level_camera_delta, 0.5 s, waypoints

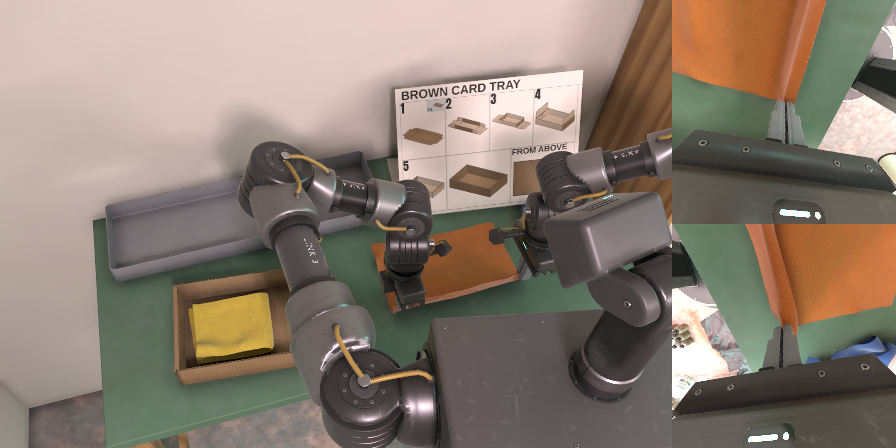R 366 1137 742, -2 100 1, -26 -2 97, 2. L 109 1137 675, 2 100 3, 26 2 -97, 1. Base. Camera 1203, -2 79 61, 100 2 0

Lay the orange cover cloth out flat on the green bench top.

R483470578502500503498 L481467580502500499499
